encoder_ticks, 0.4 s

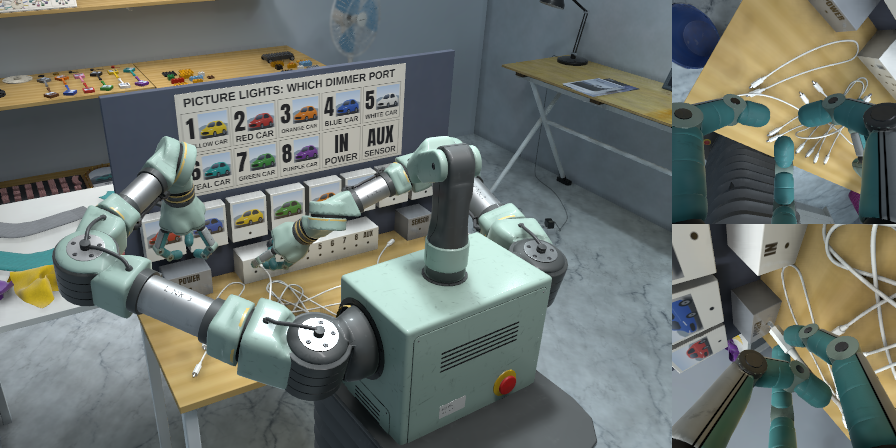R joints 102 19 -111 104 -148 57 102, 607 42 116, 63 38 -68, -78 27 -56, 19, tips 0 28 102, 8 4 147, -15 5 151. L joints 108 46 -89 98 -117 107 -5, 547 231 227, 24 -11 -96, 88 -40 27, 27, tips 0 22 132, 19 -11 132, -19 -11 132. Torso joints 280. Base. Camera -626 583 924, 76 -45 -47, -51 -86 0
3206,2259,788,3233,370,2702,3205,19,0,28,102,8,4,147,-15,5,151,3281,2571,1035,3167,716,3266,1988,27,0,22,132,19,-11,132,-19,-11,132,280,0,0,2048

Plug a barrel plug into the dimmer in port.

3225,2218,737,3191,411,2709,3161,5,0,28,102,-1,3,142,-5,3,147,3276,2570,1015,3196,681,3323,2159,27,0,22,132,19,-11,132,-18,-10,132,279,0,0,2048
